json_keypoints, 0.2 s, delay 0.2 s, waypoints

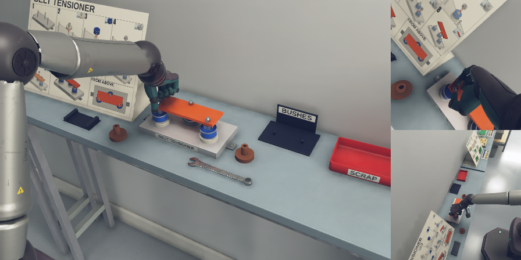R 619 77 958, -2 -1 -100, 92 38 -2, 9, tips 18 30 106, 17 65 108, 7 43 74, -10 40 65, -22 39 59. Base. Camera -100 -523 1641, 64 43 -64, 52 -85 -6
{"arm": {"points": [620.7, 78.4, 1078.0, 605.3, 71.1, 958.3, 632.4, 82.2, 957.7], "thumb": [17.5, 29.7, 106.4], "index": [17.4, 64.6, 108.2], "middle": [6.7, 43.5, 73.7], "ring": [-9.9, 40.2, 65.4], "little": [-21.8, 39.1, 58.9]}, "base": [0.0, 0.0, 0.000]}

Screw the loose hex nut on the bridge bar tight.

{"arm": {"points": [621.5, 77.8, 1081.2, 612.4, 65.5, 961.3, 629.7, 89.7, 961.1], "thumb": [16.7, 30.1, 106.4], "index": [17.1, 64.5, 108.2], "middle": [6.7, 43.5, 73.8], "ring": [-9.9, 40.2, 65.1], "little": [-21.6, 39.1, 59.1]}, "base": [0.3, 0.0, 0.000]}
